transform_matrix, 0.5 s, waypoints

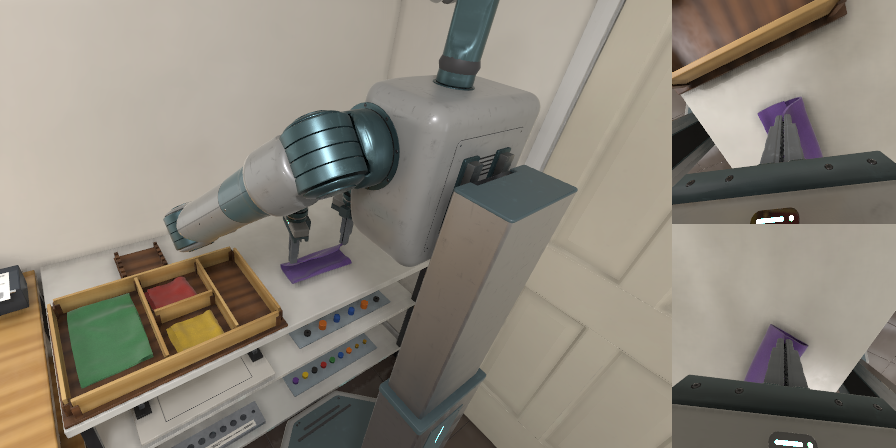R 458 -202 62, 2 1 -100, -97 -26 -2, 3. L 460 15 63, 2 -1 -100, 96 -27 2, 3. Base. Camera -319 550 855, 62 -56 -56, -60 -79 12
right matrix: 0.259 -0.966 0.021 0.458 -0.966 -0.258 0.011 -0.202 -0.006 -0.023 -1.000 0.062; gripper: 0.003
left matrix: 0.271 0.962 0.019 0.460 0.963 -0.271 -0.008 0.015 -0.003 0.020 -1.000 0.063; gripper: 0.003
base: 0.000 0.000 0.000

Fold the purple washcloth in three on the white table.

right matrix: 0.028 -1.000 0.000 0.489 -1.000 -0.028 0.003 -0.202 -0.003 0.000 -1.000 0.071; gripper: 0.000
left matrix: 0.040 0.999 -0.002 0.491 0.999 -0.040 0.001 0.016 0.001 -0.002 -1.000 0.071; gripper: 0.000
